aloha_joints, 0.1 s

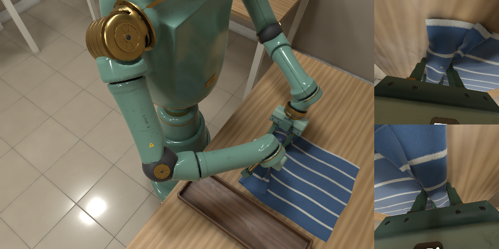R joints 37 22 -58 88 80 -84 -18, 416 -37 19, 1 42 -91, -100 1 0, 45. L joints 29 17 -45 88 77 -95 -21, 413 42 18, -1 -42 -91, 100 -1 0, 49. Torso joints 448. Base. Camera 452 -533 878, -33 43 -84, 80 60 0
[0.502, 0.296, -0.786, 1.542, 1.348, -1.652, -0.362, 0.45, 0.642, 0.384, -1.014, 1.533, 1.398, -1.466, -0.307, 0.41, 0.448, 0.000, 0.000, 0.000]

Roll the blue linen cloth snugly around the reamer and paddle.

[0.501, 0.296, -0.785, 1.544, 1.344, -1.648, -0.360, 0.42, 0.642, 0.383, -1.015, 1.531, 1.401, -1.467, -0.308, 0.38, 0.448, 0.000, 0.000, 0.000]
